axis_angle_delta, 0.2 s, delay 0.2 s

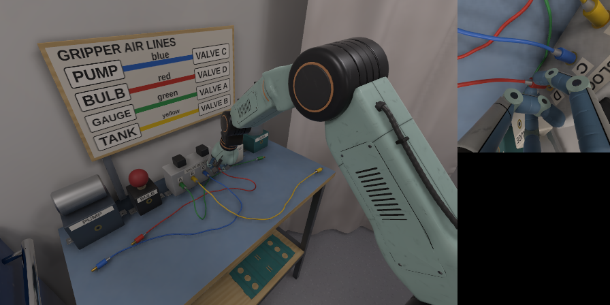R 574 -228 51, 38 -9 -92, 89 -23 39, 19, tips 0 28 101, 11 1 142, -12 2 142. Base. Camera 142 269 564, 51 -66 -55, -80 -60 -3

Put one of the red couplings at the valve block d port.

position: 1.4 -0.3 0.0; rotation: 0.06 -0.99 -0.14 0.1; gripper: 0.4; index: -1.9 -0.2 -1.1; middle: 2.0 -0.2 -1.1
